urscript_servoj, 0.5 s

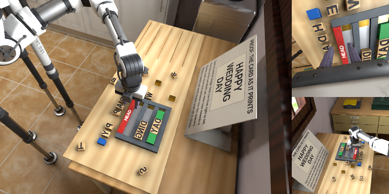R joints -82 104 97 114 -101 -78 -136, 646 194 69, -1 0 -100, 96 28 -1, 40. Torso joints 615. Base. Camera 897 -122 710, -28 49 -82, 81 58 7
servoj([-1.4266, 1.8236, 1.6926, 1.9851, -1.7631, -1.3685, -2.3716])
rq_move(163)
set_torso([0.615])
set_base([0.000, 0.000, 0.0000])

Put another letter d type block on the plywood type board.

servoj([-1.1863, 1.7898, 1.7239, 1.7330, -1.7687, -1.3932, -2.3611])
set_torso([0.614])
